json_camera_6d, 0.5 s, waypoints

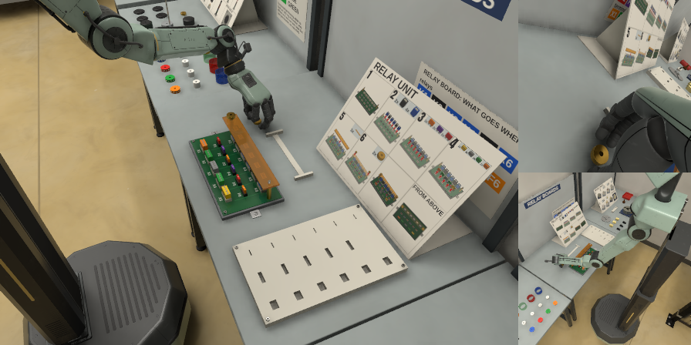R -6 -169 1255, 0 70 71, 73 48 -48, 38, tips 19 27 149, 31 85 150, 8 84 150, -14 48 80. Base. Camera 784, -1 -71 -71
{"arm": {"position": [-0.006, -0.169, 1.255], "rotation": [0.682, -0.521, 0.512, 0.731, 0.482, -0.483], "gripper": 0.038, "thumb": [0.019, 0.027, 0.149], "index": [0.031, 0.085, 0.150], "middle": [0.008, 0.084, 0.150], "ring": [-0.014, 0.048, 0.080]}, "base": [0.000, 0.000, 0.000]}

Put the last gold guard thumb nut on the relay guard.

{"arm": {"position": [-0.006, -0.168, 1.255], "rotation": [0.683, -0.520, 0.513, 0.731, 0.482, -0.484], "gripper": 0.020, "thumb": [0.019, 0.037, 0.149], "index": [0.031, 0.074, 0.150], "middle": [0.008, 0.075, 0.150], "ring": [-0.014, 0.048, 0.080]}, "base": [0.000, 0.000, 0.000]}
